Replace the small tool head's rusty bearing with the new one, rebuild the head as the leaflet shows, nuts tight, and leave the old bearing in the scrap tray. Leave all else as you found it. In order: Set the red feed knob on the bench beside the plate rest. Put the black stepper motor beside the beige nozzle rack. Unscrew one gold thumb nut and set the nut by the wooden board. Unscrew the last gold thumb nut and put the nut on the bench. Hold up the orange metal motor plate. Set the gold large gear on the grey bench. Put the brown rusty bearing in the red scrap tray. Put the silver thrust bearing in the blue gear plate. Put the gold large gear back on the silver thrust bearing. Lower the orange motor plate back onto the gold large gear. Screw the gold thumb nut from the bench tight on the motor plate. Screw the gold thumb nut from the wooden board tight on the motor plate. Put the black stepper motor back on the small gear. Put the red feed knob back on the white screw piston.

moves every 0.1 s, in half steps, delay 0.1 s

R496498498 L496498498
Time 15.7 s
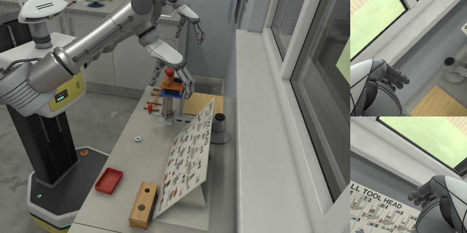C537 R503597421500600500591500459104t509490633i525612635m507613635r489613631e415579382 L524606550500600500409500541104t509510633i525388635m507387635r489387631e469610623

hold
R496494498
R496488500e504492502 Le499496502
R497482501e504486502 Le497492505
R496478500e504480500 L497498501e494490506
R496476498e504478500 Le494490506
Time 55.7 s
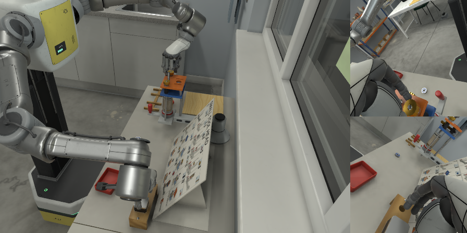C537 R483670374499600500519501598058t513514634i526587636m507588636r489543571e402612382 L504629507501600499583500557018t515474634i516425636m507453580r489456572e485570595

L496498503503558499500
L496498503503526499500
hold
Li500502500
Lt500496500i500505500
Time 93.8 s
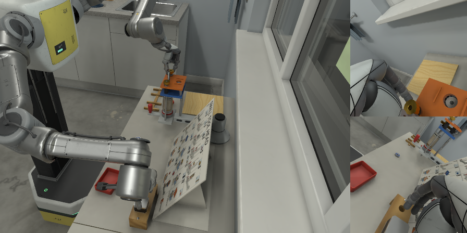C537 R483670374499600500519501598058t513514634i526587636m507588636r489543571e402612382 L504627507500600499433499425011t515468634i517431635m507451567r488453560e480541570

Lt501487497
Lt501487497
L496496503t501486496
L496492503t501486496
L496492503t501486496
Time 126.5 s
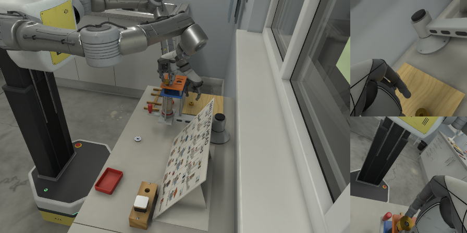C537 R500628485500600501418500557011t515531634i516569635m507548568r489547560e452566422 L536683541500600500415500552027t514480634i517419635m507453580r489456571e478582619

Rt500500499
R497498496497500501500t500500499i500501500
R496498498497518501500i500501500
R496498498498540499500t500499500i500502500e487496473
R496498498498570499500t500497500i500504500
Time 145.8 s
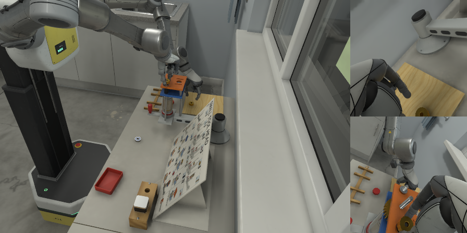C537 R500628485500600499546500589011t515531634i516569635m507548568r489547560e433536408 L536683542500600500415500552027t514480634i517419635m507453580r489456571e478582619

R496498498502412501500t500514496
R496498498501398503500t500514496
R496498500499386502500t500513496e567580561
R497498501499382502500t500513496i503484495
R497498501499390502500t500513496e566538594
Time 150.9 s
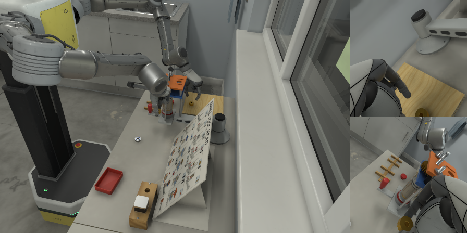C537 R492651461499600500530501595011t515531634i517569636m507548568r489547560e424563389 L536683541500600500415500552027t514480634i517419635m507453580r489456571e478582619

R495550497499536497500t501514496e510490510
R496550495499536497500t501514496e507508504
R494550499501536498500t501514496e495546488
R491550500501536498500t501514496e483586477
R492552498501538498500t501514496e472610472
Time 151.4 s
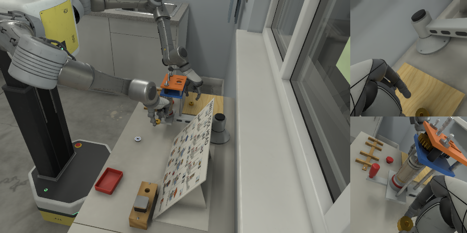C537 R491664460499600500559501581011t515531634i517569636m507548568r489547560e424564389 L536683541500600500415500552027t514480634i517419635m507453580r489456571e478582619

R496550495499538497500t501514496e469612477
R497548496499536497500t501514496e474598486
R498544499499534497500t501514496
R500538500499530497500t501514496
R498538499499528497500t501514496
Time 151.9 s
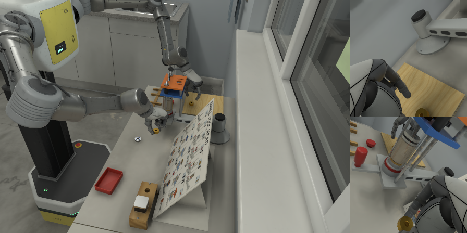C537 R490676460499600500581501558011t515531634i517569636m507548568r489547560e417589384 L536683541500600500415500552027t514480634i517419635m507453580r489456571e478582619

R498534499499526497500t501514496
R498534499499524497500t501514496
R499532502499524497500t501514496
R500528500500522500500t501514496
R499524502500518500500t501514496
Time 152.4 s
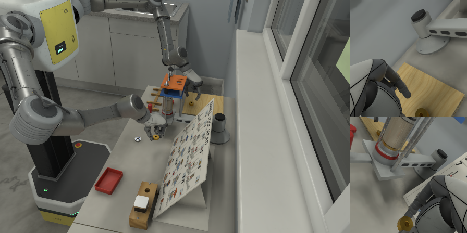C537 R490686460500600500592500538011t515531634i517569636m507548568r489547560e413604385 L536683541500600500415500552027t514480634i517419635m507453580r489456571e478582619

R498516499498512499500t501514496
Rt501514496
Rt501514496
R499498502501500498500t501514496
Rt501514496
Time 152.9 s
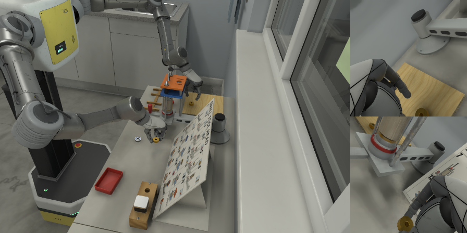C537 R490688459500600500595500532011t515531634i517569636m507548568r489547560e412610386 L536683541500600500415500552027t514480634i517419635m507453580r489456571e478582619

Rt501514496
R497502501t501514496
R497514501t501514496
R497524501t501514496
R500530500t501514496
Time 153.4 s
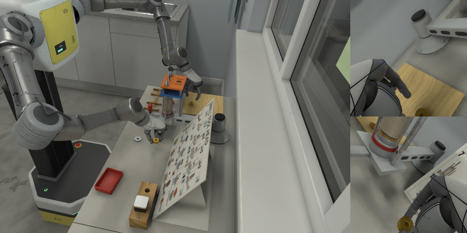C537 R490691460500600500595500532011t515531634i517569636m507548568r489547560e412611387 L536683541500600500415500552027t514480634i517419635m507453580r489456571e478582619

R499528502t501514496
R497520501t501514496
R497512501t501508498i501492498
Rt500501500i500499500
Rt500499500i500501500
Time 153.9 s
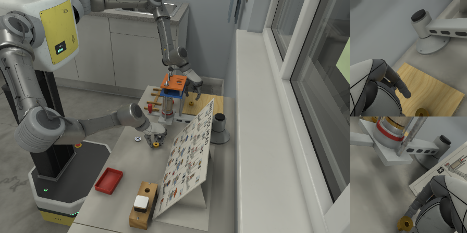C537 R491697460500600500595500532012t515531634i517569636m507548568r489547560e411616388 L536683541500600500415500552027t514480634i517419635m507453580r489456571e478582619

hold
Rt500500499i500501500
Rt500499500i500501500
Rt499496500i500505500
Rt499492500i500511499m500499505r500498505
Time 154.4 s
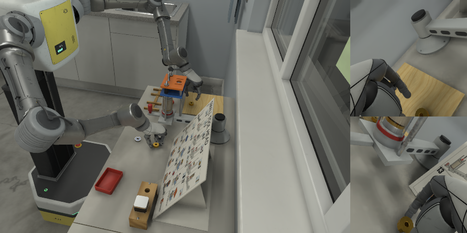C537 R491696460500600500595500532015t515528634i517571636m507548568r489547560e411616388 L536683541500600500415500552027t514480634i517419635m507453580r489456571e478582619

Rt499491500i500514499m500498508r500497507
Rt499495500i499507500m500499509r500497507
Ri500501500m500500507r500499506
Ri500498500
R497492501r500500503
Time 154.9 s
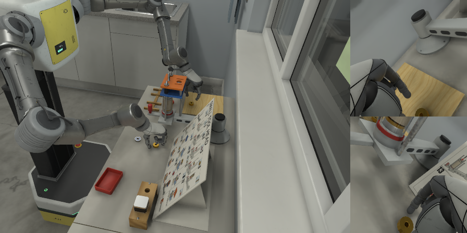C537 R491697460500600500595500532028t514520634i516582635m507547578r489544569e411616388 L536683541500600500415500552027t514480634i517419635m507453580r489456571e478582619

R497482501m500500501e510484498
R498468499
R500458500
R499456502
R497464501
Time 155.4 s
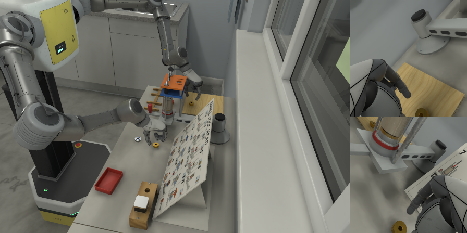C537 R491690460500600500595499532028t514520634i516582635m507547580r489544571e412612387 L536683541500600500415500552027t514480634i517419635m507453580r489456571e478582619

R498476499
hold
hold
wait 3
R498498504
hold
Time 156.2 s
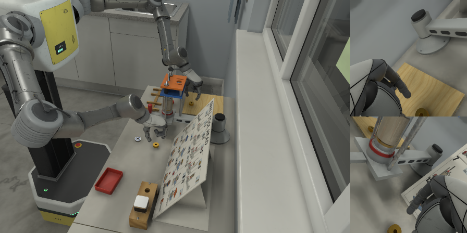C537 R491686460500600500595500532028t514520634i516582635m507547580r489544571e412608386 L536683541500600500415500552027t514480634i517419635m507453580r489456571e478582619

hold
hold
Li500498500
Lt499506501i501491501m499499509r500501504
Lt497517502i504483502m498493531r500501523
Lt496525500i505475500m499465549r498476552
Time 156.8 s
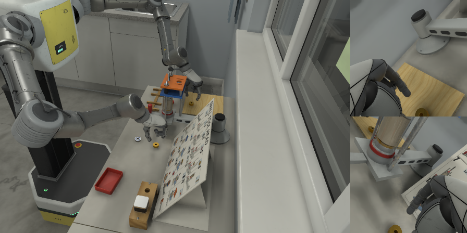C537 R491686460500600500595500532028t514520634i516582635m507547580r489544571e413608386 L536683541500600500415500552034t513483635i517413636m506453586r489457574e478582619

Lt497523497i506478498m500440542r498447554
Li505487498m500446521r498437533
Lt499506498i503495499m502469504r502454508
Lm501489500r502478498
Lm501496500r501491498
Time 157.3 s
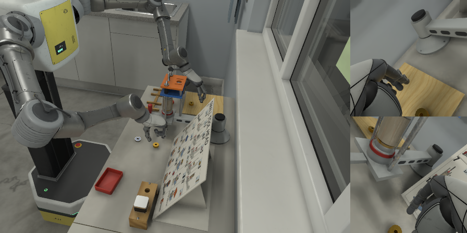C537 R491686460500600500595500532028t514520634i516582635m507547580r489544571e413608386 L536683541500600500415500552104t509510633i525388635m506390635r488392633e478582619

L497488501
L497470501500498500500
Re504500502 L496442500500496500500e503450495
L495416497500494500500e500426496
L489398494500492500500e496412495
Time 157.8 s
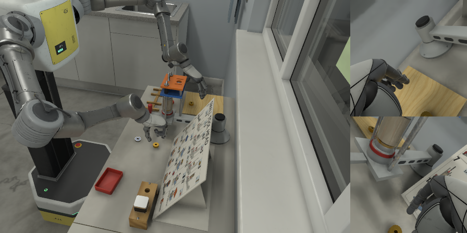C537 R491686460500600500595500532028t514520634i516582635m507547580r489544571e413608386 L535675541500600500414500550104t509510633i525388635m506388635r488387631e478577619

L483390493502490501500e491408495
L478388491502490501500
L477388488502492501500
L474390486502492501500
L474388486502492501500e479416489
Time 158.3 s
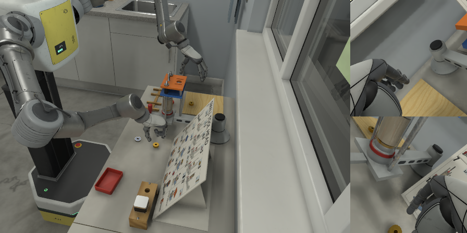C537 R491686460500600500595500532028t514520634i516582635m507547580r489544571e413608386 L531647539501600500410501543104t509510633i525388635m506388635r488387631e475555620

L471390478500490500500e478416482
L467396464500490500500e481422472
L462408448502488501500e489432456
L459426428502488501500e501446439
L456448413502488501500e510458422
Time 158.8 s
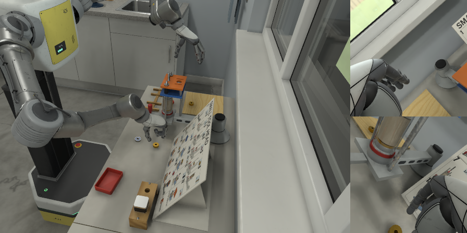C537 R491686460500600500595500532028t514520634i516582635m507547580r489544571e413608386 L523621530501600500406501534104t509510633i525388635m506388635r488387631e469535616

L455470401502490501500e517470407
L455484397502492501500e519480399
L453492396500492500500e518488394
L457504402500490500500e516498398
R499498502 L464518415500490500500e515510404
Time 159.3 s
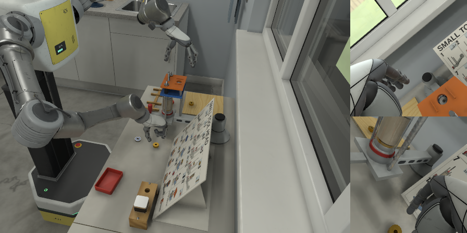C537 R491686460500600500595500532028t514520634i516582635m507547580r489544571e413608386 L512616504500600500403500526104t509510633i525388635m506388635r488387631e472527594

L473534440500492500500e516522423
L485538472498496499500e516528457
L496532495498498499500
L497516505
hold
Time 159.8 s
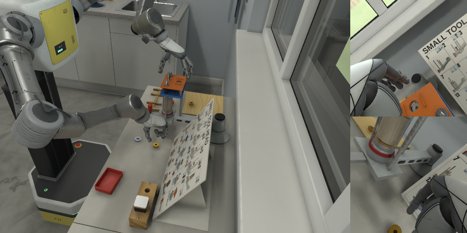C537 R491686460500600500595500532028t514520634i516582635m507547580r489544571e413608386 L508624493500600500402500520104t509510633i525388635m506388635r488387631e476531578

hold
hold
hold
hold
L501500507
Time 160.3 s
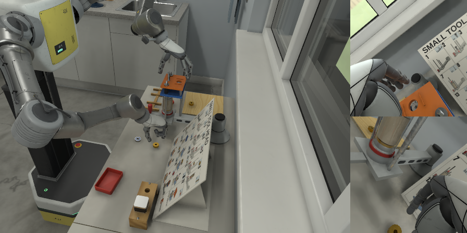C537 R491686460500600501595500532028t514520634i516582635m507547580r489544571e413608386 L507624493500600500402500520104t509510633i525388635m506388635r488387631e476531578

hold
hold
hold
L499510502
L499524502
L499536502
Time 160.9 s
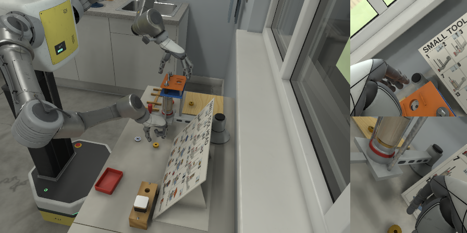C537 R491686460500600501595500532028t514520634i516582635m507547580r489544571e413608386 L508625493500600500402500520104t509510633i525388635m506388635r488387631e476532578

L498538504
L498534504
L498528504e507520490
hold
L497502501
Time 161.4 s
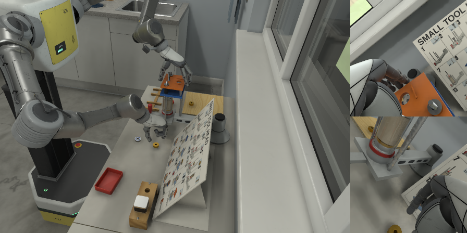C537 R491686460500600500595500532028t514520634i516582635m507547580r489544571e413609386 L508634493500600500402500521104t509510633i525388635m506388635r488387631e479538577

hold
Lt501493501i500503501m500503500r500504500
Lt501492501i500505501m500505500r500506500
Lt501493501m500505500r500506500
Lt500499500i500501500m500505500r500506500
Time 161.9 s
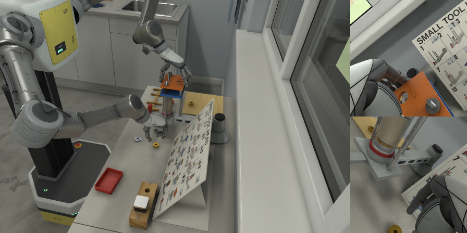C537 R491686460500600500595500532028t514520634i516582635m507547580r489544571e413609386 L508635493500600500402500520098t510505634i525390636m506390635r488391631e479538576

Li500497499m500505500r500506500
Lm500505500r500501500
Lt500495501i500502500m500501500r500501500
L498498504t501485502i500508502m500501500r500503501
Lt501477502i499512503m500504500
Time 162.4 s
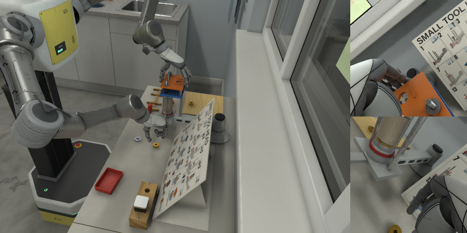C537 R491686460500600501595500532028t514520634i516582635m507547580r489544571e413609386 L508635493500600500402500520096t510505633i525390635m506396635r488395631e479538576

Lt501475501i499511502m500507500r500505501
L499490502t500477501i499511502r501504501
L499478502t500477501
L499464502t500477501
L498456504t500477501
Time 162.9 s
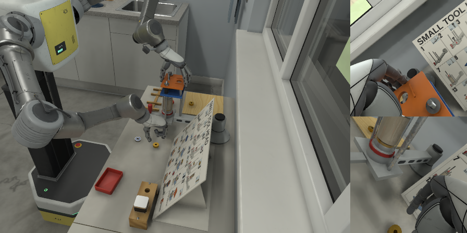C537 R491686460500600501595500532028t514520634i516582635m507547580r489544571e413609386 L508633493500600500402500521091t510502634i525394636m506395635r489395632e479537577

L498452504t500477501r500503500
L499454502t500477501
L499458502500498500500t500477501
L499460502t500477501r500504501e488476501
L496470503t500477501e489480499
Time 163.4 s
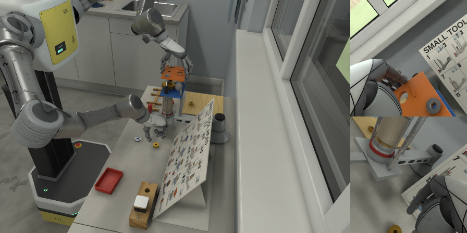C537 R491686460500600501595500532028t514520634i516582635m507547580r489544571e413609386 L508623493500600500402500520091t510502634i525394636m506395635r489394631e476531579

Lt500477501e496492498
Lt500477501
Lt500477501i500510502r500503500
Lt500477501
Rt500499500i500501500m500500501 Lt500477501
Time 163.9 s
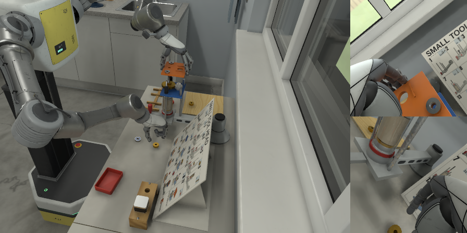C537 R491686460500600500595500532028t514520634i516582635m507547580r489544571e413608386 L508619493500600500402500520091t510502634i525394636m506395635r489394632e474528579

Rt499493501i501509502m499501512 Lt500477501r500504501
Rt497482501i504518502m498515537 Lt500477501
Rt496475500i507525500m499539550 Lt499477501
Rt497477498i506517499m501561539 Lt499477501
Ri505512497m502544518 Lt499477501r500503500
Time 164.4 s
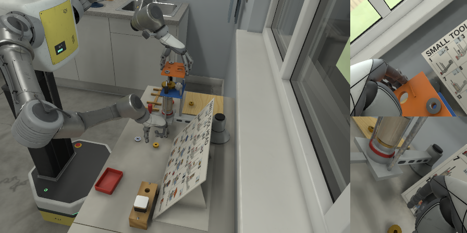C537 R491686460500600501595500532062t511503635i520601637m505561618r489544571e413608386 L508619493500600500402500520091t510502634i525394636m506395635r489394632e474528579

Rm501528503 Lt499477501
Ri502503499m500511499 Lt499477501
Lt499477501r500504500
Re498512504 Lt499478501
Re483542507 Lt499477501r500505501
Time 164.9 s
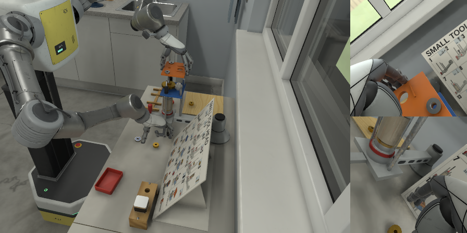C537 R491686460500600501595500532104t509490633i525609636m507612635r489544571e413608386 L508619493500600500402500520091t510502634i525394636m506395635r489394631e474528579

Ri500503499e469566511 Lt499477501
Re464578517 Lt499477501
Re464578521 Lt499477501
Re466582530 Lt499477501r500504500
R498498504e467582537 Lt499477501
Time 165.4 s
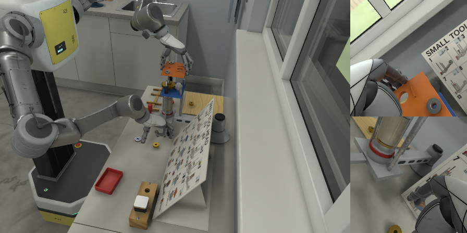C537 R491686460500600501595500532104t509490633i526611635m507613635r489544571e405624389 L508619493500600500402500520091t510502634i525394636m506395635r489394631e474528579

Re467584546 Lt499477501
Re475568543 Lt499477501r500505501
Lt499478501
Lt499478501
Lt499477501
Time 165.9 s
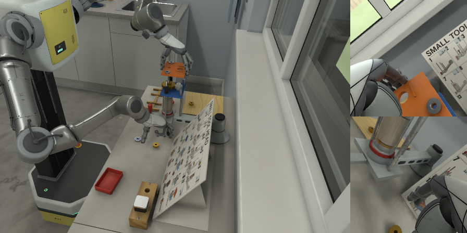C537 R491686460500600501595500532104t509490633i526611635m507613635r489544571e397641397 L508619493500600500402500520091t510502634i525394636m506395635r488394631e474528579

Lt499477501
Rt500503501i500501500m500499500 L498496504t499477501r500504500
R497484501t501506501i500498500m500495500 L498494517t499477501
R497462501500496500500t501509501i500494500m500492500 L498494538t499478501
R498432504500494500500t502510500i500491500m500490500 L500494568t499478501r500505501
R502408505498490499500t502509500i500490500m500490501 L500492593t499478501e489496585
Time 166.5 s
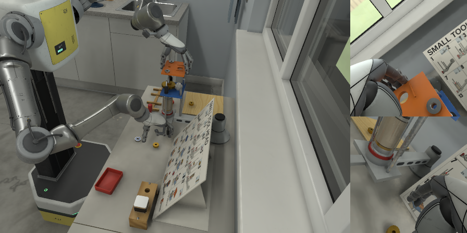C537 R491683460500600501595500533096t510496634i525607636m507608635r489544571e398639396 L508619496500600500402500520091t510502634i525394636m506395635r488394631e474528582

R502392508498490499500t501509500i500490500m500489500 L502490607t499478501e481494596
R503386506500488500500t500502500i500499500m500498500 L499490613t499477501e474498604
R502384505502488501500i500501500m500500499 L499490613t499477500e469502606
R503384506500488500500t500501500i500499500m500498500 L501492614t499478500e463506605
R503384506499490502500t501503500i500496500m500496500 L501490614t499478501e456508604
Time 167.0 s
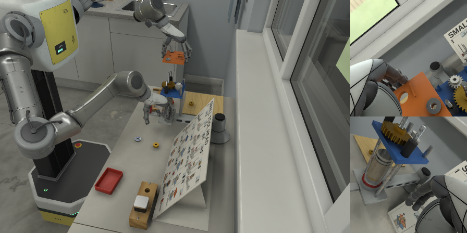C537 R492657461501600500591499541077t511505634i525598636m507598635r489544571e406625390 L508618523500600500402500520091t510502634i525394636m506395635r488395631e469527608

R504384509499490502500 L499492613t498478501e449510600
R506384514500488500500t500503500i500499500 L500492611t498478501e446512593
R507386522502486501500t500499500i500501500 L499492604t498477501e443514585
R513400543502486501500t500501500i500501500m500499500 L501492584t498477501e452512565
R518422568500486500500t500506500i500497500m500496500r500500499 L499494558t498477501
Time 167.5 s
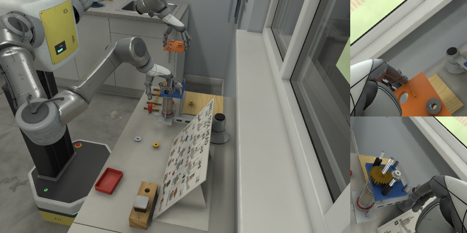C537 R493627464501600500586499551070t512508634i525595636m506594635r489544571e416606387 L509616551500600500402500520091t510502634i525394636m506395635r488395631e455530635

R525452590500486500500t500512500i500494500m500494500r500500497 L499496531t498477501
R528476601501488498500t500499500i500499500m500501500r500500499 L498496512t498477501
R525496602501488498500r500500501 Lt498477501
R522508595501490498500r500500502 L496496498t498477501
R514522568501492498500 Lt498477501
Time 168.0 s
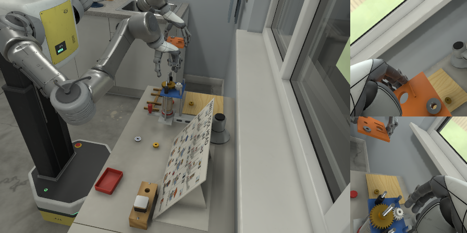C537 R500616487501600500580499560065t512511634i525593636m507593635r489544570e436601402 L510616560500600500402500520091t510502634i525394636m506395635r488395631e449532642

R505532532501494498500 Lt498477501
R499528506 Lt498477500i499510501
R496512498t500499500 Lt498477500
Lt498477501
Lt498478501i499509502
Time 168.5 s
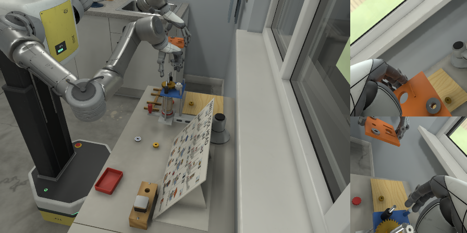C537 R502622496501600500577499564069t512509634i525594636m507594635r489544571e440604409 L509616560500600500402500520090t510502634i525394636m506395635r488395631e449532641

Lt498478501m501507501
Lt498478501
Lt498478501
R496498495 L496496495t498478501m500507500
Lt498477501
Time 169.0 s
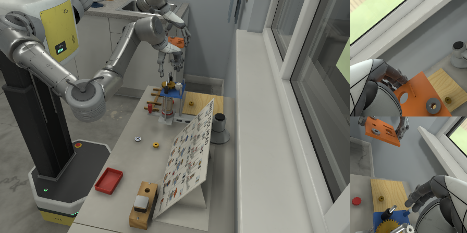C537 R502622496501600501577499564070t512508634i525594636m507594635r489544571e440604409 L509616560500600500402500520091t510502634i525394636m507396636r488395631e449532641

L497496496t498477501
Lt498477501
Lt498477501
R498502499 Lt498478501
R497512501 Lt498478501
R497526501500498500500 L496496498t498477501
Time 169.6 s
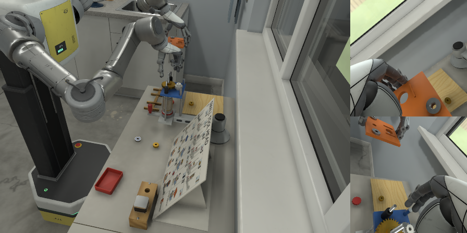C537 R502622496501600501577499564070t512508634i525594636m507594635r489544571e440605408 L509616560500600500402500520091t510502634i525394636m507396636r488395631e449532641

R498536499 Lt498477501
R498540499 Lt498477501
R497542501 Lt497478501
R498540499501500498500 Lt497478501r501504500
R496536498 Lt497477501
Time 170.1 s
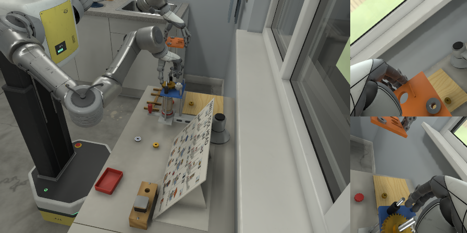C537 R502632496501600501576499565070t512508634i525594636m507594635r489544571e438610409 L509616559500600500402500520091t510502634i525394636m507396636r488395631e449532641

R496528498 Lt497477501
Lt497477501i500509502r500505501
R498502499 Lt497478501
R498498499500498500500t500499500i500501500 Lt497478501
Rt500503500i500497500m500496500 Lt497477501
